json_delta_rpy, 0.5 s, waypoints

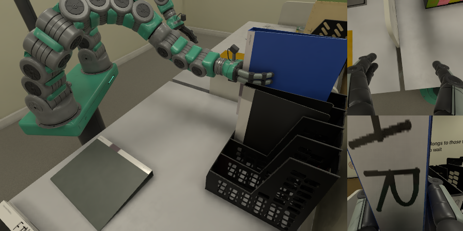R 858 -262 317, 83 -55 8, -55 -83 -2, 18, tips 0 -25 145, 12 10 146, -12 10 146. L 578 148 253, 45 -28 -85, -63 -77 -8, 120, tips 0 69 146, 12 -68 147, -12 -68 147. Camera 644 -844 645, -12 76 -64, 99 10 -6

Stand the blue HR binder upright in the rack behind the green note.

{"right": {"position": {"x": 29.7, "y": -16.4, "z": -29.2}, "rotation": {"roll": -0.3, "pitch": -0.4, "yaw": 0.6}, "grip": 0.02, "thumb": {"thumb_x": 0.0, "thumb_y": 24.8, "thumb_z": -10.0}, "index": {"index_x": 0.0, "index_y": -18.8, "index_z": -8.9}, "middle": {"middle_x": 0.0, "middle_y": -18.7, "middle_z": -8.9}}, "left": {"position": {"x": -0.1, "y": 0.1, "z": 0.0}, "rotation": {"roll": 0.0, "pitch": 0.1, "yaw": 0.0}, "thumb": {"thumb_x": 0.0, "thumb_y": -0.8, "thumb_z": 0.5}, "index": {"index_x": 0.0, "index_y": 0.2, "index_z": 0.1}, "middle": {"middle_x": 0.0, "middle_y": 0.2, "middle_z": 0.1}}}
